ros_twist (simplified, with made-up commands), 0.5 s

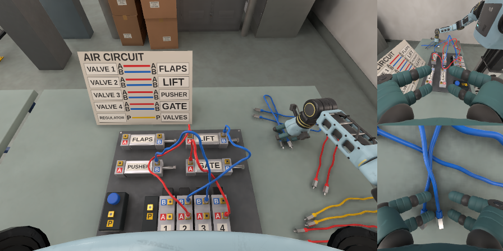R 490 -414 816, 8 1 -100, 7 -100 -1, 25, tips 19 -21 109, 19 21 109, -19 21 109, -19 -18 106. L 346 417 1222, 9 -94 -34, -99 -10 1, 25, tips 19 21 109, 19 -21 109, -19 -21 109, -19 21 109. Base. Head 0 57. Camera 121 1 1480, 54 0 -84, 0 -100 0

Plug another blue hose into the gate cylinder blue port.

right_twist: {linear: {x: 0.000, y: -0.001, z: -0.003}, angular: {x: 0.00, y: 0.00, z: 0.00}}
right_gripper: {position: 0.026}
right_thumb: {thumb_x: 0.000, thumb_y: 0.000, thumb_z: 0.000}
right_index: {index_x: 0.000, index_y: 0.000, index_z: 0.000}
right_middle: {middle_x: 0.000, middle_y: 0.000, middle_z: 0.000}
right_ring: {ring_x: 0.000, ring_y: -0.012, ring_z: 0.005}
left_twist: {linear: {x: 0.000, y: 0.000, z: 0.000}, angular: {x: 0.00, y: 0.00, z: 0.00}}
left_gripper: {position: 0.025}
left_thumb: {thumb_x: 0.000, thumb_y: 0.000, thumb_z: 0.000}
left_index: {index_x: 0.000, index_y: 0.000, index_z: 0.000}
left_middle: {middle_x: 0.000, middle_y: 0.000, middle_z: 0.000}
left_ring: {ring_x: 0.000, ring_y: 0.000, ring_z: 0.000}
cmd_vel: {linear: {x: 0.000, y: 0.000}, angular: {z: 0.000}}
head: {pan: 0.00, tilt: 0.00}
